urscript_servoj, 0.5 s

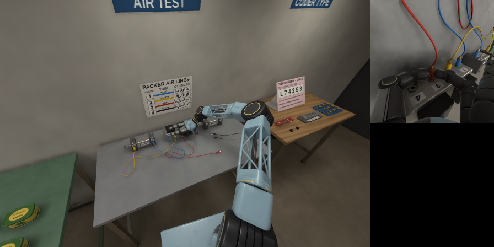R joints 40 75 50 76 -16 48 -103, 856 -11 45, 6 60 -80, -13 80 59, 6, tips 0 -17 157, 30 123 158, 0 13 160, -30 126 156. Torso joints 605. Base. Camera 20 181 915, 73 -19 -65, -26 -97 0
servoj([0.7024, 1.3112, 0.8751, 1.3268, -0.2798, 0.8410, -1.7943])
rq_move(244)
set_thumb([0.000, -0.017, 0.157])
set_index([0.030, 0.123, 0.158])
set_middle([0.000, 0.013, 0.160])
set_ring([-0.030, 0.126, 0.156])
set_torso([0.605])
set_base([0.000, 0.000, 0.0000])

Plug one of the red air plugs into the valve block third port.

servoj([0.6886, 1.3202, 0.8751, 1.2941, -0.2788, 0.8541, -1.7946])
rq_move(255)
set_thumb([0.000, -0.004, 0.150])
set_index([0.030, 0.124, 0.158])
set_middle([0.000, -0.009, 0.146])
set_base([0.000, 0.000, 0.0002])
